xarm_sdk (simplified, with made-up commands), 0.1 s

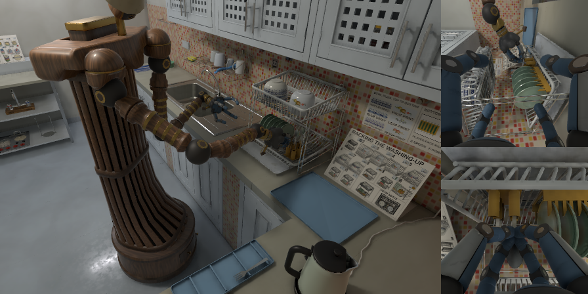R 849 237 135, 58 62 -53, -26 76 60, 2, tips 0 -11 177, 10 0 176, 0 11 176, -10 0 176. L 472 405 210, 84 -54 -10, -44 -56 -70, 129, tips 0 74 179, 74 0 179, 0 -75 179, -74 0 179. Base. Camera 799 -1179 980, -20 82 -54, 97 24 0
right.set_servo_cartesian([849.2, 237.2, 135.1, 131.4, 36.8, 164.6])
right.set_gripper_position(9)
right.move_thumb(0.0, -11.0, 176.6)
right.move_index(9.7, 0.1, 176.2)
right.move_middle(-0.5, 10.6, 176.4)
right.move_ring(-10.4, -0.3, 176.0)
left.set_servo_cartesian([471.9, 404.5, 210.2, -98.0, -44.8, -117.2])
left.set_gripper_position(563)
left.move_thumb(0.0, 74.5, 178.8)
left.move_index(74.2, 0.1, 179.0)
left.move_middle(0.3, -74.6, 178.9)
left.move_ring(-74.2, 0.0, 178.9)
base.move(0.0, 0.0, 0.0)

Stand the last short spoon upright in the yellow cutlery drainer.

right.set_servo_cartesian([854.8, 243.0, 135.3, 131.5, 36.9, 164.5])
right.set_gripper_position(0)
right.move_thumb(0.0, -9.7, 175.8)
right.move_index(5.9, 0.1, 174.3)
right.move_middle(-0.5, 6.7, 174.5)
right.move_ring(-7.5, -0.3, 175.1)
left.set_servo_cartesian([471.8, 404.5, 210.2, -98.0, -44.7, -117.2])
left.set_gripper_position(566)
left.move_thumb(0.0, 74.8, 178.8)
left.move_index(74.9, 0.1, 179.0)
left.move_middle(0.3, -75.0, 178.9)
left.move_ring(-74.9, 0.0, 178.9)
base.move(0.0, -0.1, 0.0)
